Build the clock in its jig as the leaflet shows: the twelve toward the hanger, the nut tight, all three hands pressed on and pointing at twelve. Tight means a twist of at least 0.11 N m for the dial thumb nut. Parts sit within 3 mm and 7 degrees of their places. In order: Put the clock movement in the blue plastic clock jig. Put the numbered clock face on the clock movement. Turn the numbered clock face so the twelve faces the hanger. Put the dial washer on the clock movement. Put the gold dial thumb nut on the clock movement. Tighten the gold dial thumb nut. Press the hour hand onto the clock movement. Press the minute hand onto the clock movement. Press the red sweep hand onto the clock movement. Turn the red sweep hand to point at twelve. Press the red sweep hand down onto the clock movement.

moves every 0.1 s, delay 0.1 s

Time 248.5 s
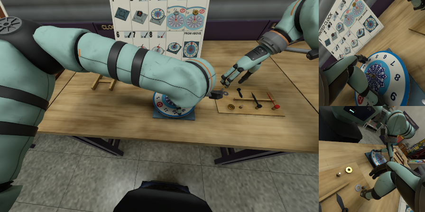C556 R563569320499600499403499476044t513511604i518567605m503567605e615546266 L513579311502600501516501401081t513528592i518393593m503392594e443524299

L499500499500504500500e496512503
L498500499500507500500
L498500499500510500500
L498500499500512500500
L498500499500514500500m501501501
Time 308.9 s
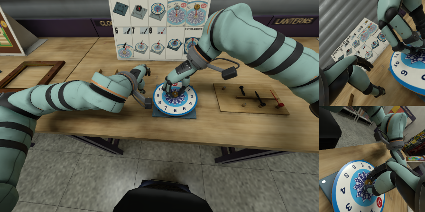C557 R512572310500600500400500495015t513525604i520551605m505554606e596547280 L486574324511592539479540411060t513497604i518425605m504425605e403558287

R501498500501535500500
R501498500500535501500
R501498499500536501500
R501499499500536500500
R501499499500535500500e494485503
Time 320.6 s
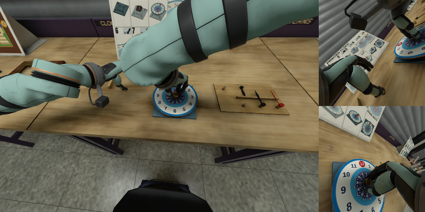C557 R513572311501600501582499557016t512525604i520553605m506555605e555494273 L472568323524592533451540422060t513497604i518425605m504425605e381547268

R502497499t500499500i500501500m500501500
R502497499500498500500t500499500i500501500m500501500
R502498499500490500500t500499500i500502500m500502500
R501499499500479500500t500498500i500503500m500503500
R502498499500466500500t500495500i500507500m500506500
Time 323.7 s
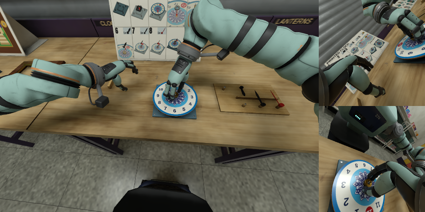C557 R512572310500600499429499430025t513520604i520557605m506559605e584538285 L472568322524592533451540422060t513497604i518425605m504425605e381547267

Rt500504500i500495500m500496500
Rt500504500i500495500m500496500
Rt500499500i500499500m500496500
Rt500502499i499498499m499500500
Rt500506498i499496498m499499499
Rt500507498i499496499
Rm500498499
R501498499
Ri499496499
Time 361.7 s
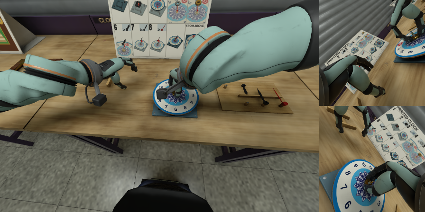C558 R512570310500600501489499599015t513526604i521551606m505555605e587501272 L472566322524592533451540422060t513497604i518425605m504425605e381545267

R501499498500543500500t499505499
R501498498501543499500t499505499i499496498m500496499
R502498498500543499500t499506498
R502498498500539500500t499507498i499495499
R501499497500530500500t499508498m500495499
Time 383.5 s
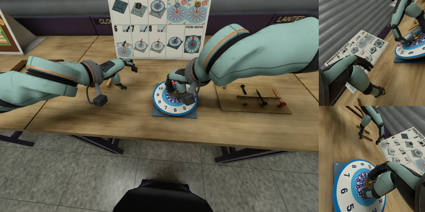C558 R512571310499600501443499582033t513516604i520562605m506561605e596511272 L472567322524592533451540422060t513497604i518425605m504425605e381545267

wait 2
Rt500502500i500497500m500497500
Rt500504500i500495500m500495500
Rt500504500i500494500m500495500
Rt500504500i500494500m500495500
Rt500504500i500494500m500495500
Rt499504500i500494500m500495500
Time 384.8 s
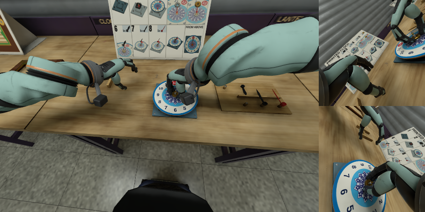C558 R512571310499600501443499582016t513523604i521550606m506554605e596511272 L472567322524592533451540422060t513497604i518425605m504425605e381545267

Rt502525490i497487495m499486494
Rm499486494
hold
Ri498487495m500485494
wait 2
R501500499
hold
R502501499
R502502499
Rt500524490
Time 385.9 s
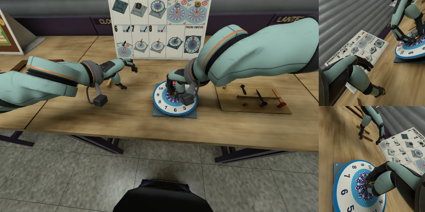C557 R512572310499600501443499582013t514526604i520549605m505553606e596511273 L472567322524591533451540422060t513497604i518425605m504425605e381545267

hold
Rt499524490
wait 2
Ri498488495
R502502498500504500500t501522491m500487494
R502502499500510500500
R502502499499511500500t502522491i496488495m499485493
Rm499484493
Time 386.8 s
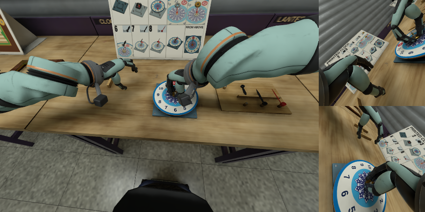C557 R511572310499600502449498586009t514529603i521547605m506553605e595510273 L472567322524592533451540422060t513497604i518425605m504425605e381545267

R503502499500502499500m499484494
Rt498520491i498489496m500484494
hold
Rt499510496i499495498m500492497
R504500499t500499500i500501500m500499500
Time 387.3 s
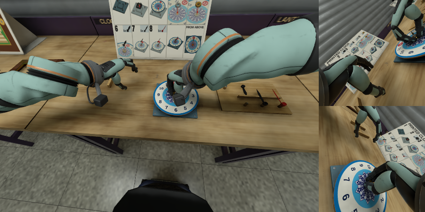C558 R512572310500600501453499588005t517531603i520545604m505553605e594509273 L472567322524591533451540422060t513497604i518425605m504425605e382545267

Ri500502500m500501500
R504499499t500497500i500502500m500501500
R504498499499492500500t499497500i499502499m500501499
R504499499499476500500t499496500i499501499m500502499
R503499500500466500500t498489501i499510500m500508500
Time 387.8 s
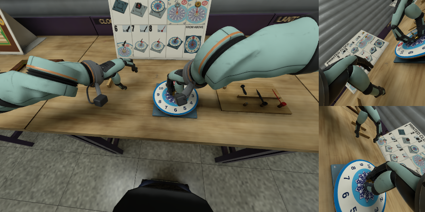C558 R512571310500600501449500586012t517529603i521550605m505557605e595510273 L472567322524591533451540422060t513497604i518425605m504425605e381545267

R502498500501465501500t497489501i499512500m500509500
R501498500500475501500t497492501i499512500m500506500
R501498500500488501500i499504500m501499500
Ri500499500
Rt499499500
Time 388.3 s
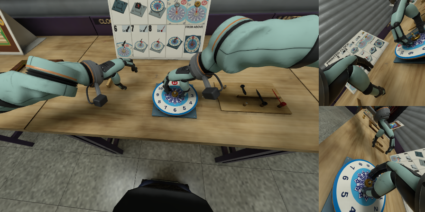C558 R512571310499600501415499552034t514518604i520564605m505564605e601518272 L472567322524592533451540422060t513497604i518425605m504425605e381545267

Rm500499500
Rt499505500i500496500m500495500
R500500499t499509500i500491500m500490500
Rt500503500i500499500m500498500
Rt501512497i499495499m499495498
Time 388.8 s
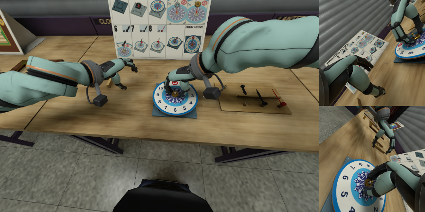C558 R512571310499600501414499552021t513523604i520556605m506556605e601518272 L472567322524592533451540422060t513497604i518425605m504425605e381545267

R501499499t500502500i500497500m500499500
Rt500497501m500501501
Rt500502500i500499500m500498500
Rt501514496i499495498m500493497
Rt502522491i499491496m499489495
Rt501516495i499493498m500492497
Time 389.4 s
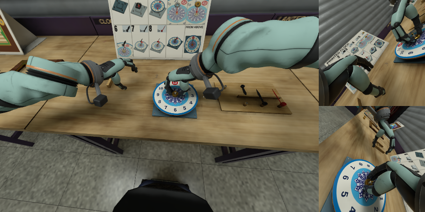C558 R512572310499600501414499552017t513525604i520554605m505555605e601518272 L472567322524592533451540422060t513497604i518425605m504425605e381545267

Rt501517494i499493498m500490496
Ri499493498
R500499499t501518494i499492498m499489496
R500500499e497498502
Rt501519493
R500500500
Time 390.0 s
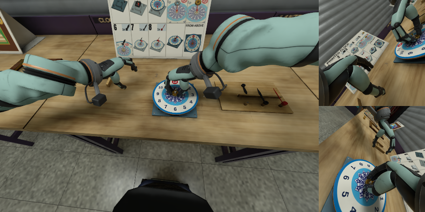C558 R512570309499600501414499552014t513527604i520552605m505555605e601515271 L472566321524592532451540422060t513497604i518425605m504425605e381544267

Rt501516494i499494498m500490496
Rt500517494
hold
Rm500491497
hold
R500500499500503500500
R500500499500509500500
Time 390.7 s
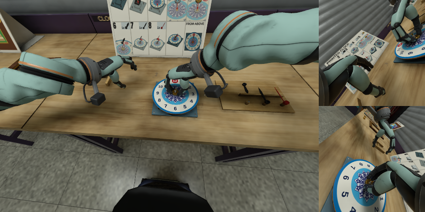C558 R512570309499600501414499552014t514526604i520552605m505555605e601515271 L472565321524592533451540422060t513497604i518425605m504425605e381544267

R500500499500513500500
R500501500500514499500
R500501500500511500500
hold
hold
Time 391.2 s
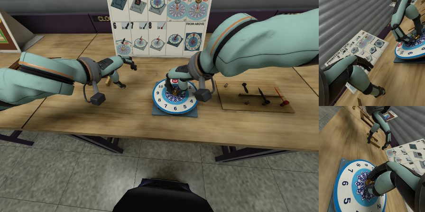C558 R511570309499600501426499567015t511526604i520551604m505555605e599512271 L472565321524591533451540422060t513497604i518425605m504425605e381544267

hold
R501501500500507499500
R501501500500514499500t504517494i499496498
R501500500500517500500
R502500501500516500500t506517494i499496499
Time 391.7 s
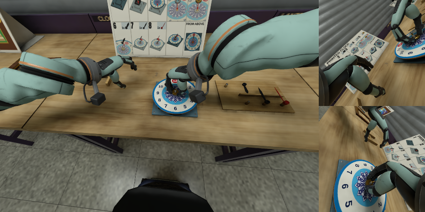C558 R511570309500600501434499575015t510526604i520551604m506556605e598510271 L472565321524591533451540422060t513497604i518425605m504425605e381544267

R502500500500510500500t507519494m499488496
Rt507520493i498494499
Ri498493498
Rt507518494m499489496
Rt507517494i499493498m499490496
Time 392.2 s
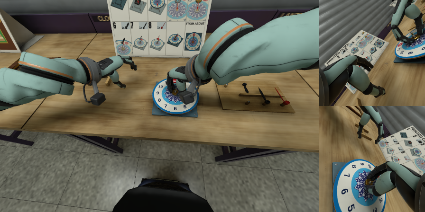C558 R512570309500600501445499584015t510526604i520552605m505555605e596507271 L472565321524592533451540422060t513497604i518425605m504425605e381544266

Rt507516495i499494498
Rm500491497
R501500499500503500500t506515495
R501500499500510500500m500492497
R501500499500515500500i498494498
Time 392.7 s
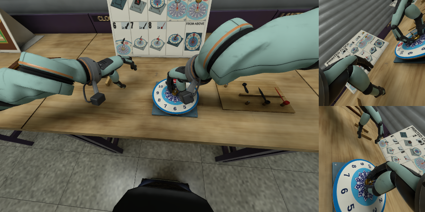C558 R512570309500600501447499585015t512526604i520553605m505555605e595507271 L472565321524592533451540422060t513497604i518425605m504425605e381544266

R501500499500516500500t506515495
R501500499500514500500
R501500499500508500500
Rt502516494i499493498m500490496
Rt501517494m500489496
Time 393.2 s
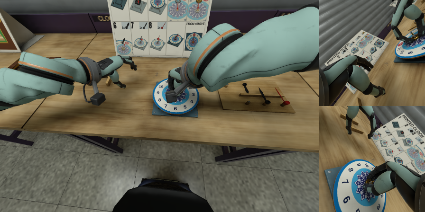C558 R512570309500600501467499594014t516527604i520552605m505555605e591503271 L472565321524591533451540422060t513497604i518425605m504425605e381544266

hold
R502500499500503500500
R502500499500508500500t500516494i498494498m499490496
R503500499499512500500
R503500499499514500500t500515495i499495498
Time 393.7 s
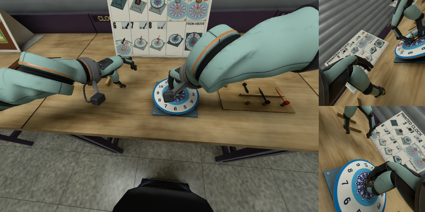C558 R512570309500600502472498596014t515527604i520551605m506555605e589502272 L472565321524591533451540422060t513497604i518425605m504425605e381544266

R503500500500512500500
R503500500500507500500
hold
hold
R504501500500507499500e491495500
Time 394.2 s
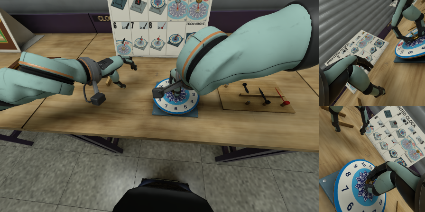C558 R512570309500600501487499599014t513527604i520551604m505556605e585500272 L472565321524591533451540422060t513497604i518425605m504425605e381544267

R504501500500512499500
R504501500500514500500
R504501500500514500500
R503501500500509500500
R502501499
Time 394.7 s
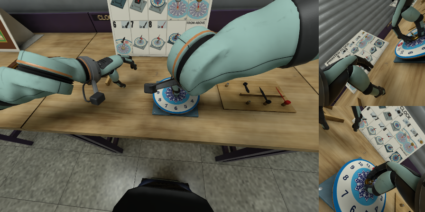C558 R513569309500600501506499600015t513526604i521553605m505554605e579495271 L472565321524591533451540422060t513497604i518425605m504425605e381543267

hold
hold
R502501500500507500500t503517494i498492498
R501501500500512500500
R501501499501514499500
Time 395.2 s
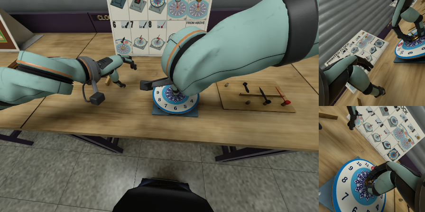C558 R513569309500600500515500599015t512526604i521553605m505554605e577494271 L472565321524591533451540422060t513497604i518425605m504425605e381543266

R501501499501514500500
R501501499500509500500
Rt507516495i498494498m500491497
hold
hold
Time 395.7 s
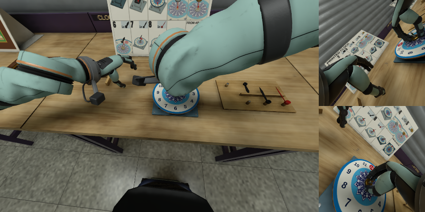C558 R513569309501600501529499596015t510526604i521552605m506555605e571491270 L472565321524592533451540422060t513497604i518425605m504425605e381543266

Rt507523491i497490497m499487495
R502502499500501500500t507525489i497489496m499486494
R502502498500505500500t506525489
R502502498500509500500t501524489i498488496m499486494
R502502499500510500500t497519492
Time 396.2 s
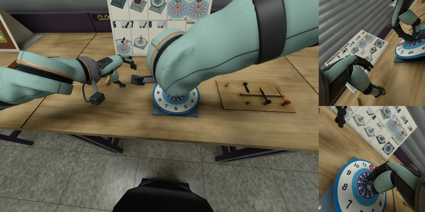C558 R513569309500600501534499594003t521535601i519549604m505553605e570491270 L472565321524591533451540422060t513497604i518425605m504425605e381543266

R504502498500510500500t495516493
R504502498499507500500t494510496i499492497
Rt493506498i499494498m500490496
Rt492503500m500490496
Rt492502501m500491497
R503502497500501500500t491499501i500493497m499492497
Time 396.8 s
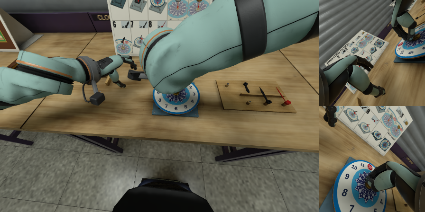C558 R513569309500600501544499590000t524543598i519551605m506552605e565489269 L472565320524591533451540422060t513497604i518425605m504425605e381543266

R503502496500505500500t491497502i500494498m499493497
R504502496499508500500t490495503i500495498m499494498
R504502496499510500500t491495503i500497499m500495498
R504502495499510499500t491494503
R504502495499507499500i500498499
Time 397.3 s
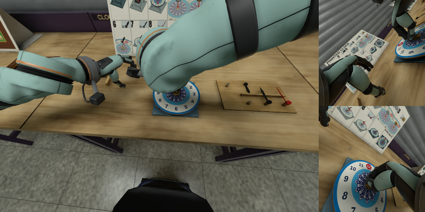C558 R513569309500600502553499585000t523542599i520549604m505552605e563488268 L472565320524592533451540422060t513497604i518425605m504425605e381543266

Rt490494503
Rt490495503
Rt490496502i499497499m499494498
Rt490497502i499496499
R503502495499504500500
R503502495499509500500
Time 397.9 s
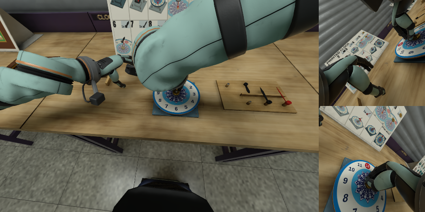C558 R513569309501600501558499581000t524542599i520550605m505552605e560487267 L472565320524592533451540422060t513497604i518425605m504425605e381543266

R503502495499511500500
R503502495500510500500
R503503495500506500500
Rt490496502i499497499
hold
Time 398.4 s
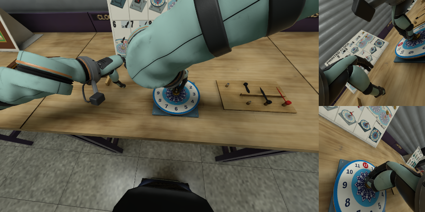C558 R513569309500600502569498572000t524541599i520551605m505552606e556486266 L472565320524591533451540422060t513497604i518425605m504425605e381543266

Rt490496503m500494498
R503503495499501499500
R504503495499504499500
R504503495499508500500
R504503495499509500500t490495503m500495498
R503503495499509500500t489494503i500497499
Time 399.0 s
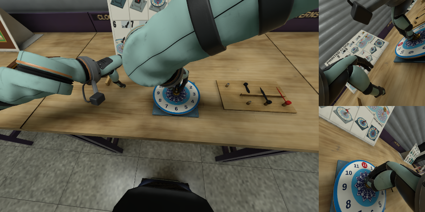C558 R513569309501600502575498567000t524541600i520551605m505552606e554486266 L472565320524592533451540422060t513497604i518425605m504425605e381543266

hold
Rt489493503i500498500m499496498
Ri499499500
Rt489492503
Rt492492503m500497498
R503503495t491487504i500503500m500501499
R503502495t492478505i501511500m500509500
R502501495t492473505i500511500m500512500
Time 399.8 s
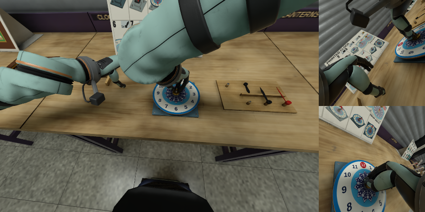C558 R513569309501600502579498562000t525539600i520551605m505552605e552485265 L472565320524592533451540422060t513497604i518425605m504425605e381543266

R501500495t489471504i500513500m500513500
Rt489472502
R500497499499501500500t492489500
R500496500t497499500
R501496500500500500500t499504500
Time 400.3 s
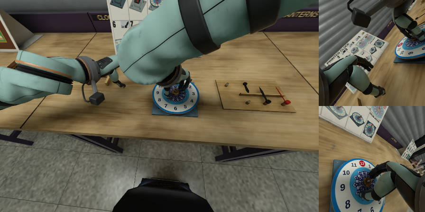C558 R513569308501600501579499561047t514507604i520567605m505567605e551485266 L472564320524591533451540422060t513497604i518425605m504425605e381543266

hold
hold
hold
R501494499e498495501 Le502498499
R501489499
